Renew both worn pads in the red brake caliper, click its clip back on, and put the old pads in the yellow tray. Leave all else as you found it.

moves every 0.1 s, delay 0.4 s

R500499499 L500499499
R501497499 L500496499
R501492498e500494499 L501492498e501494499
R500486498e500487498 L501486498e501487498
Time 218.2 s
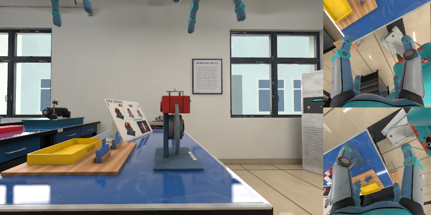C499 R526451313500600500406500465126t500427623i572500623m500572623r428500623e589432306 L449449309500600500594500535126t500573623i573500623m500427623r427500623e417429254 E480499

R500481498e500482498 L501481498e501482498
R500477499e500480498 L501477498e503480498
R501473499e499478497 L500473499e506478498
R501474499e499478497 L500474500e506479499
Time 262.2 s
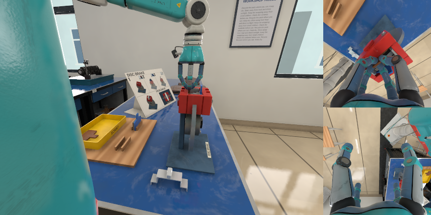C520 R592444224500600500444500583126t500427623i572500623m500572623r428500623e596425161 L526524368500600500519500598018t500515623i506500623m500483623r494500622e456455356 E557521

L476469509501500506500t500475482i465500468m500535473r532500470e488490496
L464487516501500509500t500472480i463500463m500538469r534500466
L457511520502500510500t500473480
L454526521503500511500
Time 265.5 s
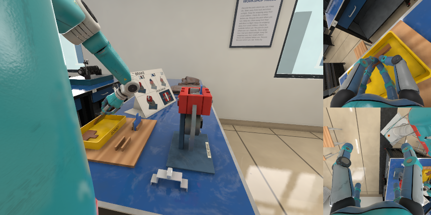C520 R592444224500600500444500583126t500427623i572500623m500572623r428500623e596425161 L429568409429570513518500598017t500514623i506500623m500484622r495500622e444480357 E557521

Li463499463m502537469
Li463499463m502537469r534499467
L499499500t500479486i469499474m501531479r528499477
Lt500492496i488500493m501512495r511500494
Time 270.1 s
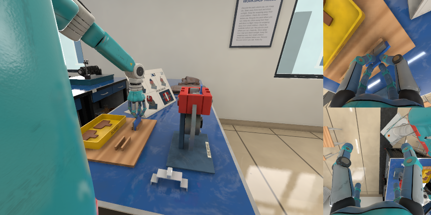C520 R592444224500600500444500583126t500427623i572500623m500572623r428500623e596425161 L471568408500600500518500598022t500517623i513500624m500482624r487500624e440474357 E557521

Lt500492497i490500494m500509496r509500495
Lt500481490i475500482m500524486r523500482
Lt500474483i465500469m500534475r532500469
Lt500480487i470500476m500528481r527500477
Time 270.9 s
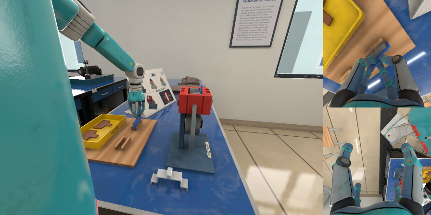C520 R592444224500600500444500583126t500427623i572500623m500572623r428500623e596424161 L471569408500600500518500598018t500515623i507500623m500484622r495500622e440474356 E557521

L499447498t500480487i469500474m500529480r527500477
L499440498500502499500t500477485i467500470m500532477r530500473
L501437497500505500500t500475483i464500466m500535473r533500469
L506437494500512500500t500474481i463500463m500536471r534500467
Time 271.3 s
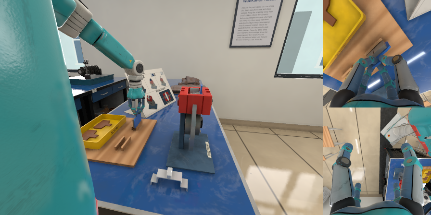C520 R592444224500600500444500583126t500427623i572500623m500572623r428500623e596424161 L471562408500600500518500598018t500515622i507500623m500484622r495500622e437469355 E557521

L511440491500520500500
L516449487500528500500
L520458484500534500500
L522469482500537500500e503491499
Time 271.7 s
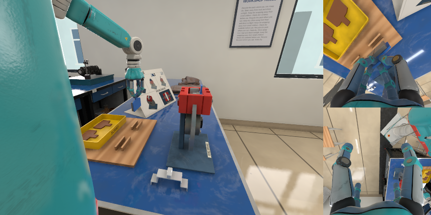C520 R592444224500600500444500583126t500427623i572500623m500572623r428500623e596424161 L471536407500600501524499597017t500515622i506500623m500484622r495500622e429458351 E557521

L522478482500538500500
L523485483500538500500
L523490483500538500500
L523491483500538499500
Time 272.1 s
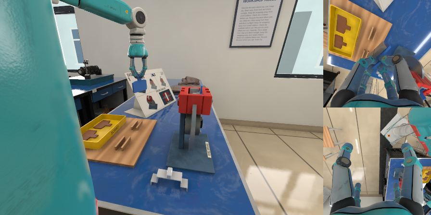C520 R592444224500600500444500583126t500427623i572500623m500572623r428500623e596425161 L478517403501600501558499581017t500515622i506500623m500484622r495500622e428455350 E557521

L523490482500538499500
L522490482500537500500
L522490482500538500500
L522491483500538499500
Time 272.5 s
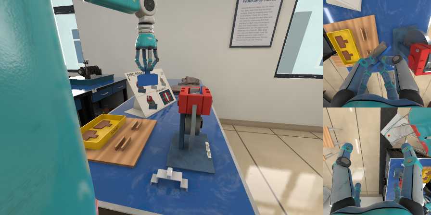C520 R592444224500600500444500583126t500427623i572500623m500572623r428500623e596425161 L488511395501600501593499536017t500515622i506500623m500484622r495500622e430453350 E557521

L522491483500537499500r533499468e512496502
L522491483501537499500
L523490482501538499500
L522491483501538499500
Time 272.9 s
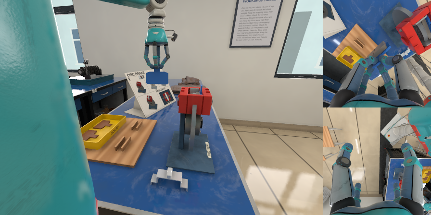C520 R592444224500600500444500583126t500427623i572500623m500572623r428500623e596425161 L500508387501600500596498472017t500515622i506500623m500484622r495500622e436453352 E557521

L521491483501538499500
L521491482501538500500
L522490482501538500500
L522492482501538499500
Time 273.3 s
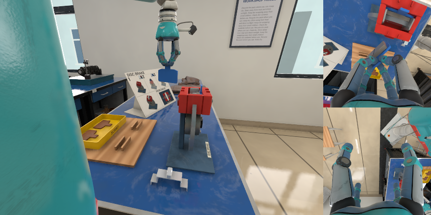C520 R592444224500600500444500583126t500427623i572500623m500572623r428500623e596425161 L510505379502600500565498424017t500515622i506500623m500484622r495500622e442452353 E557521

L521495484501535499500e517497501
L514505489500524500500
L507513494500512500500
L502510498500505500500
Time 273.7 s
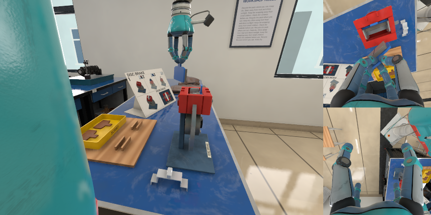C520 R592444224500600500444500583126t500427623i572500623m500572623r428500623e596424161 L520502372503600500512499401017t500515622i506500623m500484622r495500622e449452354 E557521

Li463499463r533499469
L499497499
hold
L499498499
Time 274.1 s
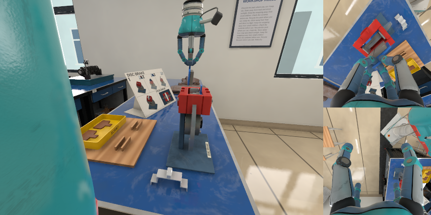C520 R592444224500600500444500583126t500427623i572500623m500572623r428500623e596425161 L525505368503600499482500402017t500515622i506500623m500484622r495500622e452452355 E557521

hold
hold
hold
L500502499501500499500i463499462m499536470r533499469
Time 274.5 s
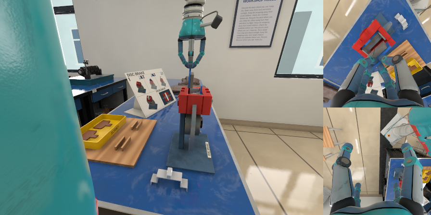C520 R592444224500600500444500583126t500427623i572500623m500572623r428500623e596425161 L525506368503600499481500402017t500515622i506500623m500484622r495500622e453453355 E557521

L501508498501500498500i463499462m499536470r533499469
L500511498i463499462m499536470r533499469
L499511499i463499462m499536470r533499469
L499516500i463499462m499536470r533499469
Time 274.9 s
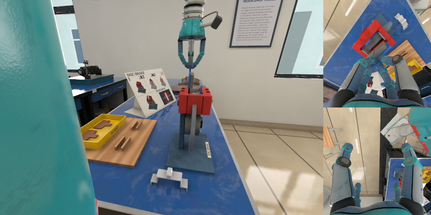C520 R592444224500600500444500583126t500427623i572500623m500572623r428500623e596425161 L526507368503600500481500402017t500515622i506500623m500484622r495500622e452453355 E557521

L499520500i463499462m499536471r533499470
L499521499i463499462m499536471r532499470
L499518499i463499462m499536470r532499470
L500513499i463499462m499536470r532499470
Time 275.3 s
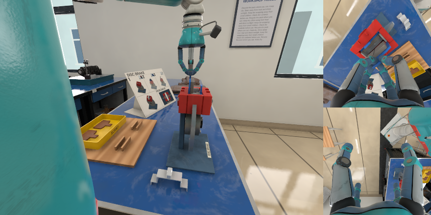C520 R592444224500600500444500583126t500427623i572500623m500572623r428500623e596425161 L526514368504600500481501402017t500515622i506500623m500484622r495500622e452455356 E557521

L500508499i463499462m499536470r532499470
L499503499i463499462m499536470r532499470
Li463499462m499536470r532499470
Li463499462m499536470r532498470
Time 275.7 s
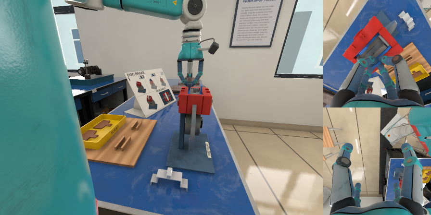C520 R592444224500600500444500583126t500427623i572500623m500572623r428500623e596425161 L526523368504600500481501402017t500515622i506500623m500484622r495500622e453459356 E557521

Li463499462m499536470r532498470
L500499499t500480487i469499473m499530479r526499479
Lt500493497i488499493m500511495r510499495
L500498499t500501500i501500500m500499500r499500500
Lt500502500i502500500m500498500r498500500
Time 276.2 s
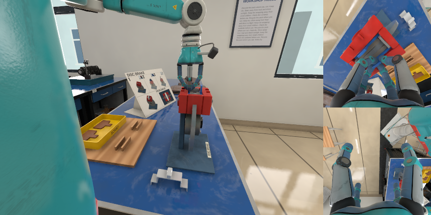C520 R592444224500600500444500583126t500427623i572500623m500572623r428500623e596425161 L526524368504600500481501402017t500515622i506500623m500484622r495500622e453459357 E557521

Lt500503500i503500500m500497500r497500500
Lt500504499i503500499m500497499r497500499
L499498499t500507500i513500500m500493500r486500500
Lt500504500m500495500r484500499
Lt500501501m500498501r488500500
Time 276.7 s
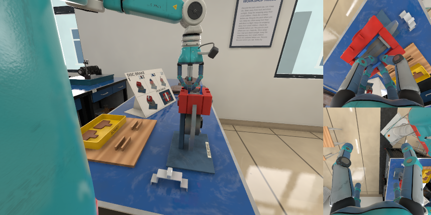C520 R592444224500600500444500583126t500427623i572500623m500572623r428500623e596425161 L526524368504600500481501402022t500517623i509500623m500481623r492500623e453459357 E557521

L499496500t500503501i509500501m500498501r491500501
L500487499i508500500r496500501
L499477496i508500500
L493473485i503500500
